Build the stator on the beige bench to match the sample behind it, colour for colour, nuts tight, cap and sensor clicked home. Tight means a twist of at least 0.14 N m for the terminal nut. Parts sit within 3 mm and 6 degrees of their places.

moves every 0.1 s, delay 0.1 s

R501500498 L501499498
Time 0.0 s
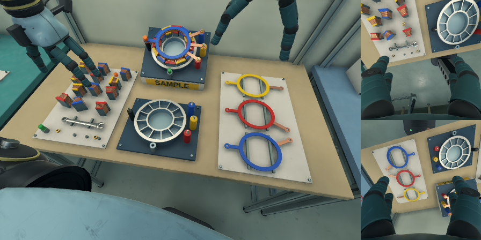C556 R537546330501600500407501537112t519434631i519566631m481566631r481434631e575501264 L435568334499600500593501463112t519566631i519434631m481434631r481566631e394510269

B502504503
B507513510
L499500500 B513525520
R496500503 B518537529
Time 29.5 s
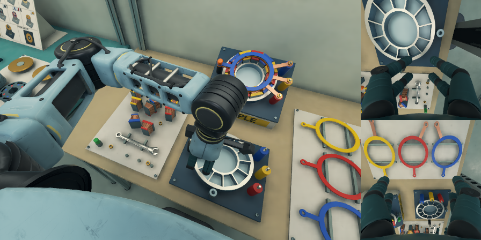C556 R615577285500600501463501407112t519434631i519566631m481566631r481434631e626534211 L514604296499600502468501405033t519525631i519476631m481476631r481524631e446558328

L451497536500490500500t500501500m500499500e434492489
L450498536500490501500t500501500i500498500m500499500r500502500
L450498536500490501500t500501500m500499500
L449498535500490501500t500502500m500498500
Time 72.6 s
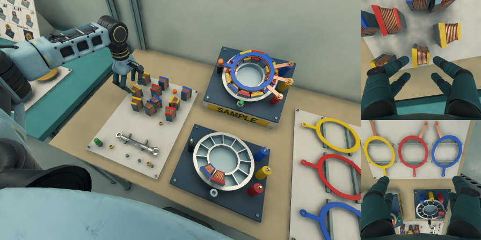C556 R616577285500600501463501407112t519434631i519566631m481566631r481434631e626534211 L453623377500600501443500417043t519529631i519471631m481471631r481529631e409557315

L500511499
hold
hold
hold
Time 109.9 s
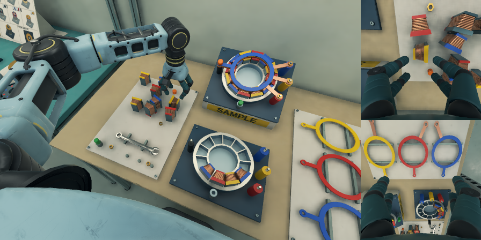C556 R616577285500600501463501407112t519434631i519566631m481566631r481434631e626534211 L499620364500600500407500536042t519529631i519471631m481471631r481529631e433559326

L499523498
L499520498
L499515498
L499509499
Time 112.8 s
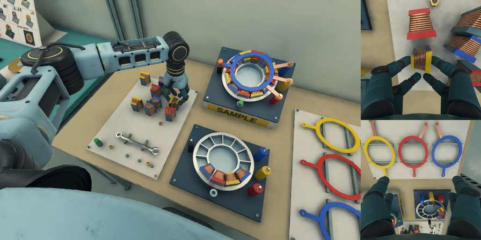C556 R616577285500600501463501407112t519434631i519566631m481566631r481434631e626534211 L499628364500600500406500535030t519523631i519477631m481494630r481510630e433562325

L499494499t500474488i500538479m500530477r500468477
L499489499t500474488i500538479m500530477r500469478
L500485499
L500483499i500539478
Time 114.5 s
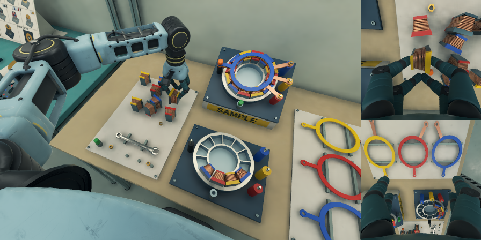C556 R616577285500600501463501407112t519434631i519566631m481566631r481434631e626534210 L499616363501600500406501535026t519521630i519478631m481497629r481506629e432558326

L503467485500498500500e498487501
L506471475500496500500e496488500
L509476466500494500500e497491500
L512484458499491500500e499495500
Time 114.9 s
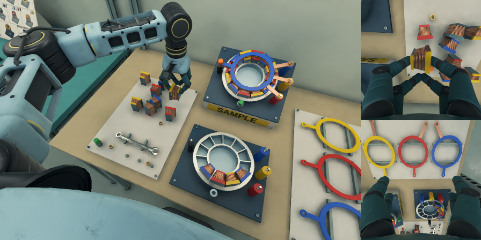C556 R616577285500600501463501407112t519434631i519566631m481566631r481434631e626534210 L501607359501600501405501533026t519521630i519478631m481497629r481506629e431554326

L515491451499488500500e500499500
L516495447499487499500e501501500
L516498445499486499500e504502501
L517498445499486499500
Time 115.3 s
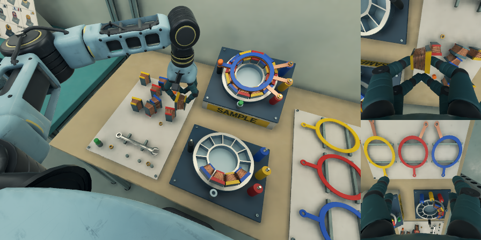C556 R616577285500600501463501407112t519434631i519566631m481566631r481434631e626534210 L505605344501600501402501521026t519521630i519478631m481497629r481506629e430554326

L517499445499486499500
L518499444499486500500
L517499443498486500500
L517500443498486499500
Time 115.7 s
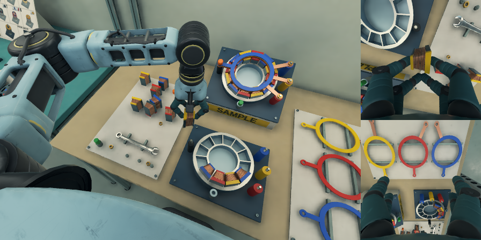C556 R616577285500600501463501407112t519434631i519566631m481566631r481434631e626534211 L512604326501600501400501504026t519521630i519478631m481497629r481506629e435555327

L517500444499486499500
L517502447499487499500t500476489
L515504452499489499500
L511508463499492499500
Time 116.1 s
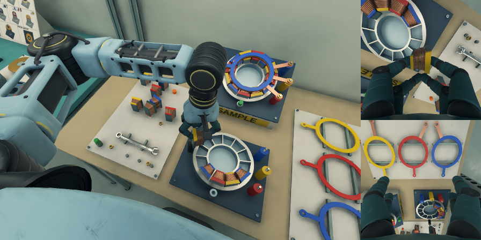C556 R616577285500600501463501407112t519434631i519566631m481566631r481434631e626534211 L516605311502600501400502492026t519521630i519478631m481497629r481506629e440556328

L507513475
L503518486
L500521494
L499523497e500508499
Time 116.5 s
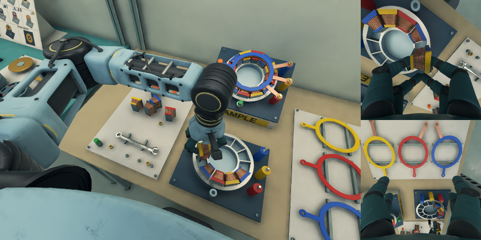C556 R616577285500600501463501407112t519434631i519566631m481566631r481434631e626534211 L519609304502600501401502486026t519521630i519478631m481497629r481506629e445559328

L499523499e499507499
L499519500
L499514500
L498508499
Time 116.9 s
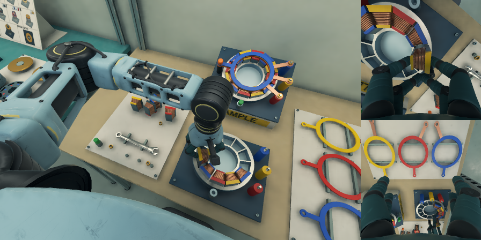C556 R616577285500600501463501407112t519434631i519566631m481566631r481434631e626534211 L519617303502600500401502486026t519521630i519478631m481497629r481506629e445561328

L498504499
hold
hold
hold
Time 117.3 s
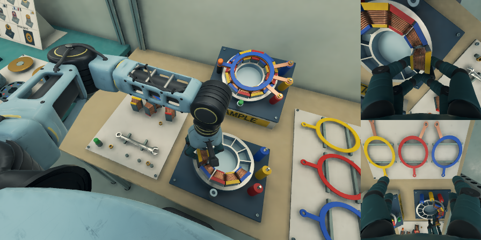C556 R616577285500600501463501407112t519434631i519566631m481566631r481434631e626534211 L519618303503600501401503486026t519521630i519478631m481497629r481506629e445562327

L500500499
L501502499
L501503499
L501504499
L500503499
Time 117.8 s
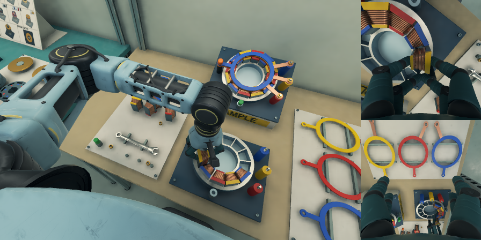C556 R616577285500600501463501407112t519434631i519566631m481566631r481434631e626534211 L520619303502600500401503486026t519521630i519478631m481497629r481506629e446562327

L499503499
L499502499
L499502499
hold
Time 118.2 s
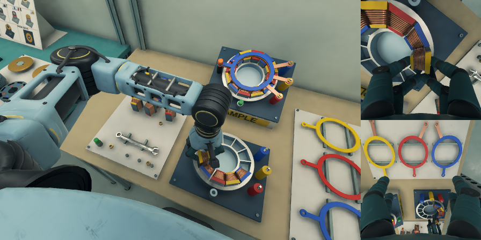C556 R616576285500600501463501407112t519434631i519566631m481566631r481434631e626534211 L520620303503600500401503486026t519521630i519478631m481497629r481506629e446563327

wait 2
L499500499
L499502499
L499505499
L499507500
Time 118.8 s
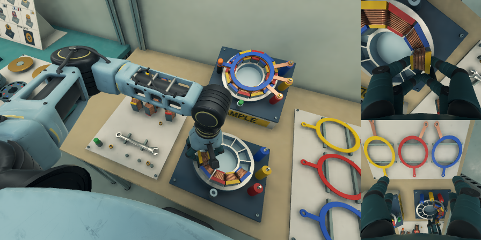C556 R616577285500600501463501407112t519434631i519566631m481566631r481434631e626534211 L520621303502600500401503486026t519521630i519478631m481497629r481506629e446563327

L499508500t500476490i500539477
L499508500
L499507499
L499505499
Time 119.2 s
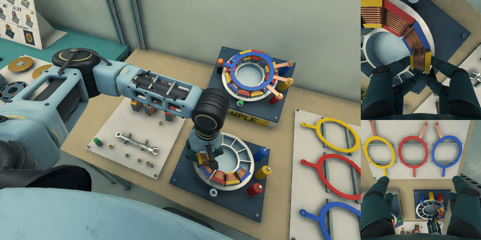C556 R616577285500600501463501407112t519434631i519566631m481566631r481434631e626534211 L520624303502600500401502486026t519521630i519478631m481497629r481506629e446565327

L499503499
hold
hold
hold
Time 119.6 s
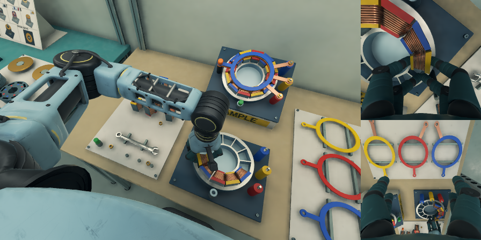C556 R616577285500600501463501407112t519434631i519566631m481566631r481434631e626534211 L520625303503600500401503486026t519521630i519478631m481497629r481506629e446565327

L499500500t500488496i500522491m500516490r500483491
Lt500501500i500501500m500499500r500499500
Lt500502500i500498500m500498500r500502500
Lt500504500i500496500m500496500r500504500
Lt500508501i500492500m500486501r500515501
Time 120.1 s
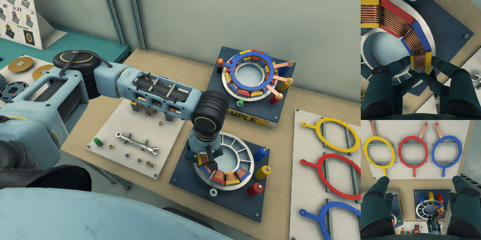C556 R616577285500600501463501407112t519434631i519566631m481566631r481434631e626534211 L520625303503600500401503486031t519523630i519476631m481494629r481508630e446565327

Lt500509500i500491500m500481501r500517501
Lt500505500i500496500m500482501r500515501
Lt500498500i500501500r500509501
hold
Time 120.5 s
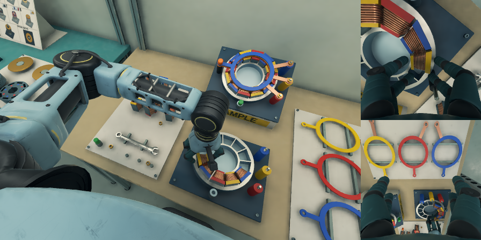C556 R616577285500600501463501407112t519434631i519566631m481566631r481434631e626534211 L520625303503600500401503486045t519531631i519470631m481475631r481525631e446565327

Lr500503500
hold
Lr500501500
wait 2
L499493499
L499486499
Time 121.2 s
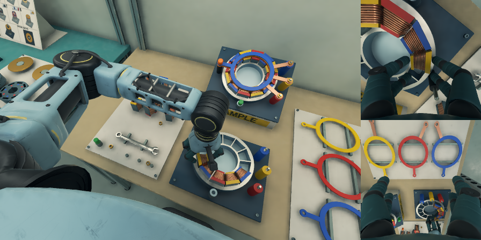C556 R616577285500600501463501407112t519434631i519566631m481566631r481434631e626534211 L520625303503600500401503486039t519527631i519472631m481473631r481527631e446565327

L499476499
L499469500
L495467506500504501500
L491467513500509502500
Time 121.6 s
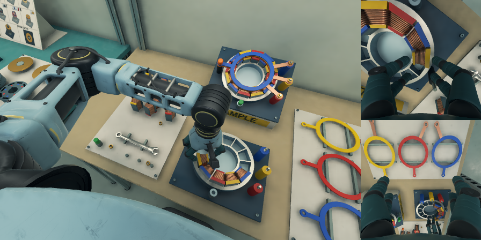C556 R616577285500600501463501407112t519434631i519566631m481566631r481434631e626534211 L520618303503600500401503486039t519527631i519472631m481473631r481527631e445562328

L488471519500515502500
L487475522500519502500m500499500
L488483521500521503500
L489490518501523503500
